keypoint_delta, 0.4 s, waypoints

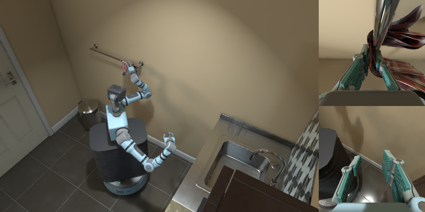R 79 1612 1241, -6 51 86, 100 2 6, 48. L -287 1338 1866, -35 -2 94, 0 100 2, 12. Camera 2523, 0 71 70, 100 0 0

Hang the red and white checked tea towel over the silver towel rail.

R500500501501500500501500500 L501504502500510500501499501
